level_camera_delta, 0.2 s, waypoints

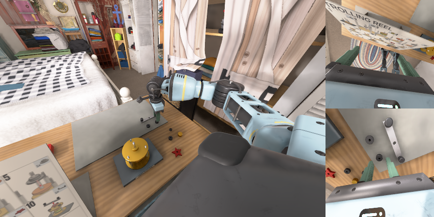R -37 448 472, 0 100 1, -37 -1 93, 36. L -426 168 -31, 0 100 0, 75 0 67, 110. Base. Head -42 39. Camera 506, 0 63 78, 100 0 0

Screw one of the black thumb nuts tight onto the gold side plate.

R500509499500500500510 B500500500
